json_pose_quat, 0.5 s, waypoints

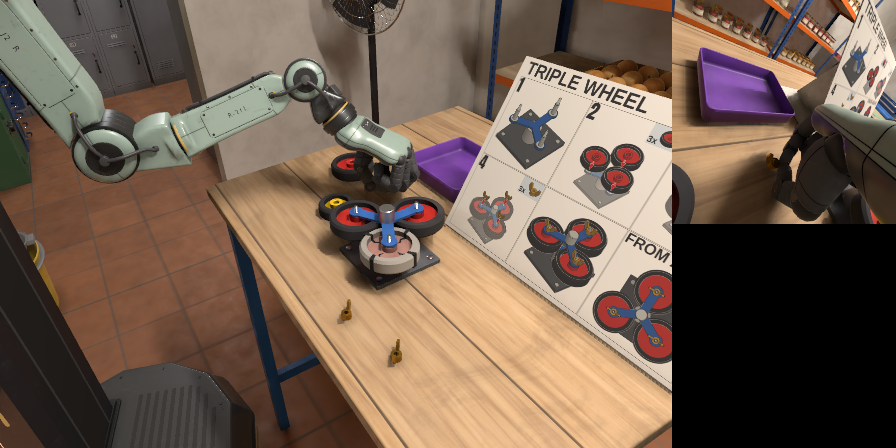R 666 -11 862, 6 -3 -100, 89 -46 7, 0, tips 22 45 128, 26 63 131, 8 54 76, -14 51 68. Camera 476 -818 1377, 8 82 -57, 98 -16 -9
{"arm": {"position": [0.666, -0.011, 0.862], "rotation": [0.030, 0.854, 0.519, 0.016], "gripper": 0.000, "thumb": [0.022, 0.045, 0.128], "index": [0.026, 0.063, 0.131], "middle": [0.008, 0.054, 0.076], "ring": [-0.014, 0.051, 0.068]}}

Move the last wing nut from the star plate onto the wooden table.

{"arm": {"position": [0.667, -0.012, 0.841], "rotation": [0.030, 0.854, 0.519, 0.017], "thumb": [0.023, 0.050, 0.126], "index": [0.026, 0.058, 0.128], "middle": [0.008, 0.053, 0.077], "ring": [-0.014, 0.051, 0.067]}}
